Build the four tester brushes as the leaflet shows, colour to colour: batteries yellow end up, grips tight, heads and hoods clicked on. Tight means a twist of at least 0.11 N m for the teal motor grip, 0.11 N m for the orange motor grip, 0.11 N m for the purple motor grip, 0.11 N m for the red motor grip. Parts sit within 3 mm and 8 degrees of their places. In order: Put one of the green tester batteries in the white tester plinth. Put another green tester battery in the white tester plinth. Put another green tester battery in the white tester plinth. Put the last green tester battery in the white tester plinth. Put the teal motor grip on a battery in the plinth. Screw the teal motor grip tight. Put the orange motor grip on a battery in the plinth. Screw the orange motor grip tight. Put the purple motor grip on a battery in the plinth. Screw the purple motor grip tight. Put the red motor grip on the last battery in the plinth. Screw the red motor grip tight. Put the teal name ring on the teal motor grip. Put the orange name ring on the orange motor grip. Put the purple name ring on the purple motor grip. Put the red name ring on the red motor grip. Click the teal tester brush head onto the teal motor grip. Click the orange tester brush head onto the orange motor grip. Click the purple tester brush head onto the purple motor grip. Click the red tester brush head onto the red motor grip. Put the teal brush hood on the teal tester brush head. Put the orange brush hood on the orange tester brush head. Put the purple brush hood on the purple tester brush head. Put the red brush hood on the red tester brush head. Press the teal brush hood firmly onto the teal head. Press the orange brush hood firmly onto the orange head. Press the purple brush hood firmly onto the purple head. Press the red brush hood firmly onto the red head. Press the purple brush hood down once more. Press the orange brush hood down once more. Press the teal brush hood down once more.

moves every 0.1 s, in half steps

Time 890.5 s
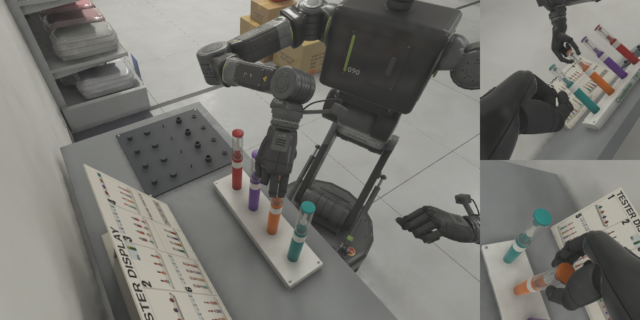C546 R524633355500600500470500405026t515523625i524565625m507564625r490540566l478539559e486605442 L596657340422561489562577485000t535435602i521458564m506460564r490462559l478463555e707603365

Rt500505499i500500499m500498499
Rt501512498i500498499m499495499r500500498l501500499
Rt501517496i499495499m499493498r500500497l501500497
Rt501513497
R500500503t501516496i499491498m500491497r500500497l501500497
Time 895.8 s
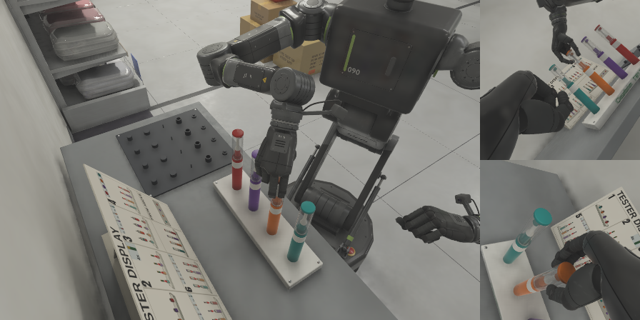C546 R524634355500600500470500405024t515525625i524564625m506563625r490543556l478542551e486606442 L596657340421561489562577484000t535435602i521458564m506460564r490462559l478463555e707603365

Rt500499500i500502500m500501500
Rt500498500i500502500m500502500
Rt500498500i500503500m500503500
R500500503t500495500i500505500m500508500r500499501l500499501
Rt500491500i500510500m500513500r500498504
Rt500494500m500510500l501498505
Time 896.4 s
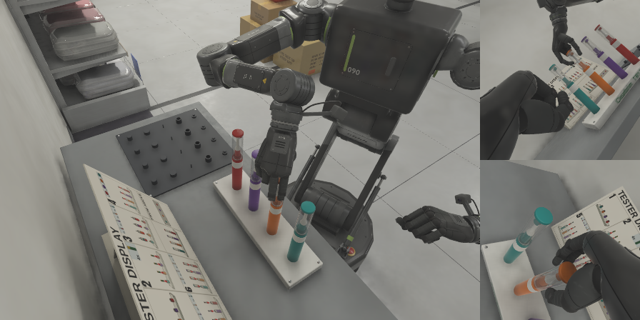C546 R524634355500600500470500405038t515519625i524571625m506572625r490541558l478541552e486606442 L596657340422561489562577485000t535435602i521458564m506460564r490462559l478463555e707603365

Rr500499507l501499504
Ri500502500
Rt500501500r500500504l500500502
Rt500501500r500500502
Rl500500502
Rr500500501l500500502
hold
